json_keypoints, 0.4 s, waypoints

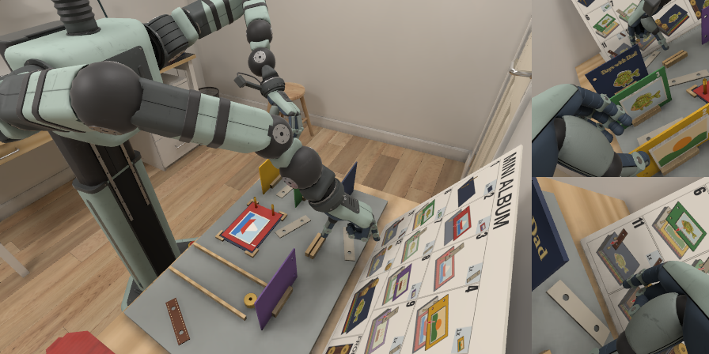R 666 -57 55, 0 0 -100, 96 27 0, 61, tips 12 -11 103, 13 89 104, 5 37 63, -9 33 58. L 441 133 124, -4 -42 -91, -99 16 -3, 30, tips 12 -18 104, 18 -61 106, 4 -61 106, -11 -61 102. Base. Camera 709 -464 534, -37 68 -63, 91 42 -8
{"right": {"points": [665.9, -57.0, 174.7, 626.8, -68.2, 54.8, 704.7, -46.4, 54.6], "thumb": [12.3, -10.6, 103.1], "index": [12.9, 89.3, 103.6], "middle": [4.9, 36.5, 62.6], "ring": [-8.6, 32.5, 57.6]}, "left": {"points": [446.3, 183.1, 232.5, 416.4, 136.6, 123.1, 465.8, 128.4, 124.5], "thumb": [12.4, -18.0, 104.4], "index": [18.2, -60.7, 105.7], "middle": [3.5, -60.6, 105.6], "ring": [-11.0, -60.8, 102.0]}, "base": [0.0, 0.0, 0.000]}

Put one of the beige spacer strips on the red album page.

{"right": {"points": [665.2, -56.9, 171.3, 632.4, -66.4, 51.4, 697.7, -48.1, 51.3], "thumb": [13.2, -1.0, 102.7], "index": [12.8, 78.7, 101.7], "middle": [4.9, 36.4, 63.1], "ring": [-8.7, 33.2, 56.0]}, "left": {"points": [446.4, 183.0, 232.5, 416.5, 136.7, 123.0, 465.9, 128.5, 124.5], "thumb": [12.6, -18.4, 104.4], "index": [18.1, -60.3, 105.7], "middle": [3.6, -60.0, 105.6], "ring": [-10.9, -60.6, 101.9]}, "base": [0.0, 0.1, 0.000]}
